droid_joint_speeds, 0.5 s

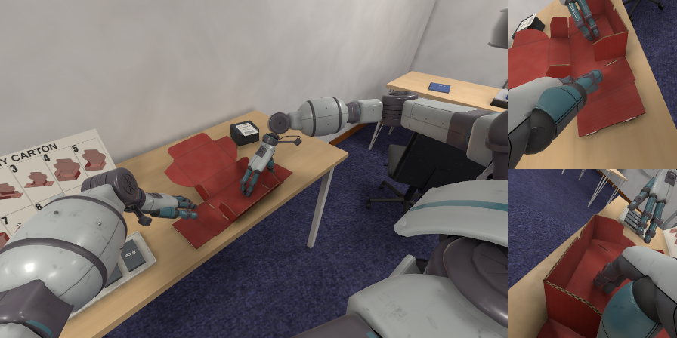R joints 102 37 -87 94 106 -56 -52, 689 0 840, 2 4 -100, -15 99 4, 119, tips 22 -16 150, 30 130 153, 6 130 155. L joints 109 73 -90 104 100 -57 -44, 662 397 887, 1 19 -98, -39 91 17, 37, tips 80 -123 94, 37 -176 121, 6 -186 129. Torso joints 421. Base. Camera 144 453 1480, 62 -48 -62, -62 -78 -1

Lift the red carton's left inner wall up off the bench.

[0.00, 0.00, 0.00, 0.00, 0.00, 0.00, 0.00, 0.07, 0.000, 0.000, 0.000, 0.000, 0.000, 0.000, 0.000, 0.000, 0.000, 0.00, 0.00, 0.00, 0.00, 0.00, 0.00, 0.00, 1.00, -0.062, 0.084, 0.064, -0.013, 0.230, -0.090, 0.004, 0.272, -0.095, 0.000, 0.000, 0.000, 0.000]
